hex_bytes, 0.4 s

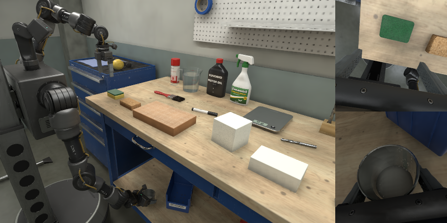R -102 1057 925, 52 61 59, 75 0 -66, 82. L -344 288 1108, 0 100 0, 70 0 -71, 110. Camera 1343, 1 43 90, 100 -1 0

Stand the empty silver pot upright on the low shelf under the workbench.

7BB7FE83580080080057B800800800800800800000
